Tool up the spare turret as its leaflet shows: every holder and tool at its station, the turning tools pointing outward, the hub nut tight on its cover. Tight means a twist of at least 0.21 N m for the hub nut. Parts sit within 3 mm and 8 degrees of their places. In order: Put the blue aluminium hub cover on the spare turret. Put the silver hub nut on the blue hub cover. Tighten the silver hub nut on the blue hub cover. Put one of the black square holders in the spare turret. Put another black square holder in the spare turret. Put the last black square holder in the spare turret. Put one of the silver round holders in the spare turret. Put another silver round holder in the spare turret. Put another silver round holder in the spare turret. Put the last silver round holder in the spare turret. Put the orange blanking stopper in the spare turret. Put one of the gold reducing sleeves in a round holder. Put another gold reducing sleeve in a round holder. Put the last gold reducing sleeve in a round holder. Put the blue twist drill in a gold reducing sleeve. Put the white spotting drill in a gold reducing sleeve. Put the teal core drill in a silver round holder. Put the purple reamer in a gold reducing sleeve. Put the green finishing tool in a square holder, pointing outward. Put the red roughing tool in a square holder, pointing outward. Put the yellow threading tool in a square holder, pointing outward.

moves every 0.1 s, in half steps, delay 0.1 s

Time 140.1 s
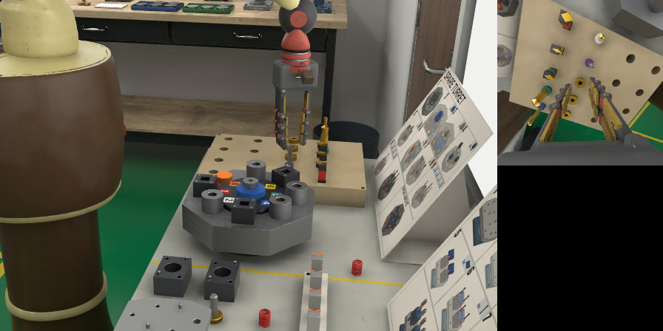C524 R532631578501600500404501471038e471476581

R498528501
R498526501
R498518501500500500479
R497508500
R497502500
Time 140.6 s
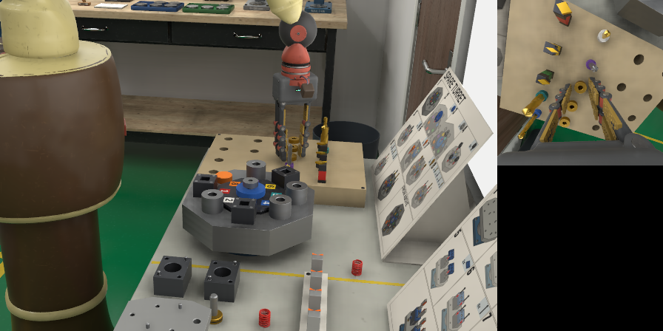C524 R532638578500600500404500471038e474481581

hold
hold
hold
hold
hold
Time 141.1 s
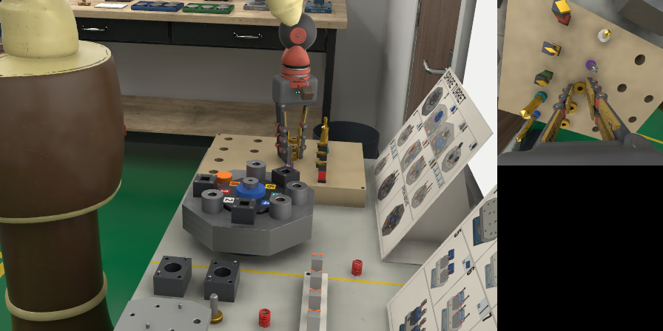C524 R532639578500600500404500471027e474482581

hold
R498480501
R497460500
R497436500
R497420500
